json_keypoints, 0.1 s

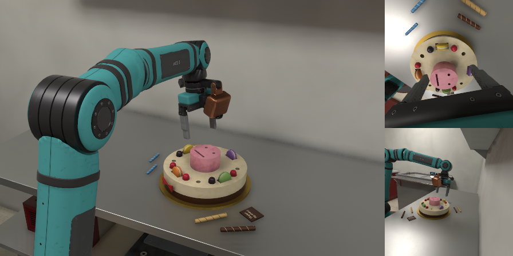R 756 -12 955, -5 -14 -99, 91 -41 1, 99. Camera -293 -430 1489, 83 35 -43, 39 -92 1
{"arm": {"points": [762.2, 4.2, 1073.5, 701.2, 12.1, 954.4, 810.0, -37.0, 955.3]}}

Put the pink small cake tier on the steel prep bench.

{"arm": {"points": [728.8, -30.9, 1073.0, 676.8, -3.5, 952.6, 777.3, -67.8, 953.7]}}
